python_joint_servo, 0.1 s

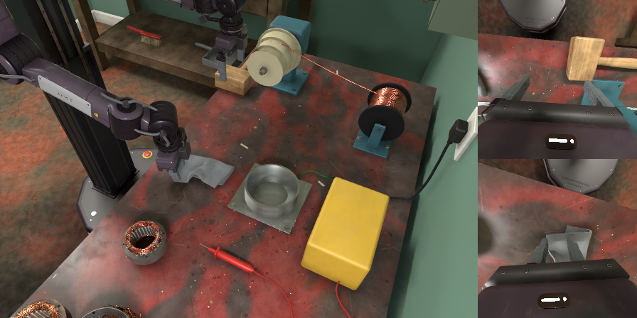R joints -2 1 -4 79 -33 -76 19, 407 -143 30, -3 11 -99, -31 94 11, 38. L joints -12 1 -3 106 6 -94 -3, 388 215 135, 0 0 -100, 0 100 0, 110. Torso joints 886. Camera 830 -595 762, -30 58 -76, 89 46 -1
right.servo_j([-0.029, 0.022, -0.075, 1.376, -0.580, -1.328, 0.323])
right.gripper.move(0.038)
left.servo_j([-0.214, 0.021, -0.061, 1.857, 0.112, -1.642, -0.048])
left.gripper.move(0.110)
torso.move(0.886)

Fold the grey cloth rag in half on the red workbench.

right.servo_j([-0.025, 0.029, -0.083, 1.359, -0.573, -1.312, 0.321])
